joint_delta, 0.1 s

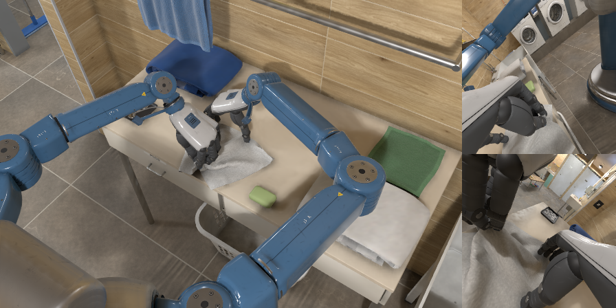R joints 81 60 -83 84 107 -56 -37, 804 -393 901, 0 0 -100, 59 81 1, 115, tips 22 -1 178, 30 132 179, 6 138 178, -17 132 173, -40 134 152. L joints 93 -6 -94 60 -50 77 104, 650 -277 962, 0 0 -100, 72 70 0, 0, tips 20 -55 177, 31 -73 179, 5 -72 178, -18 -70 173, -39 -73 155. Torso joints 311. Camera -199 -312 2051, 62 -5 -79, -16 -98 -7

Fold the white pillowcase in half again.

R496502501500503505495503t499497499i500502499m500500500r500500500l500500500 L500499500499500500500500t505470488i497518492m501508496r500500500
